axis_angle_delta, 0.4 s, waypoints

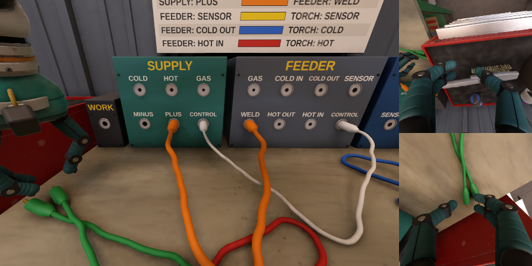R 387 230 65, 10 13 -99, -80 61 0, 30, tips 0 -24 145, 12 23 147, -12 23 146. L 327 491 239, 20 -3 -98, 17 99 0, 34, tips 0 26 146, 12 -25 147, -12 -25 147. Base. Head 0 23. Camera 200 0 210, 92 0 -39, 0 -100 0

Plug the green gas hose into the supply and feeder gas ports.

right position: 0.2 0.0 -0.5; rotation: 0.47 0.82 0.32 0.8; gripper: 2.9; thumb: 0.0 0.2 0.0; index: 0.0 -0.3 0.0; middle: 0.0 -0.2 0.0
left position: 0.0 0.0 0.0; gripper: 3.4; thumb: 0.0 0.0 0.0; index: 0.0 0.0 0.0; middle: 0.0 0.0 0.0
base: 0.0 0.0 0.0
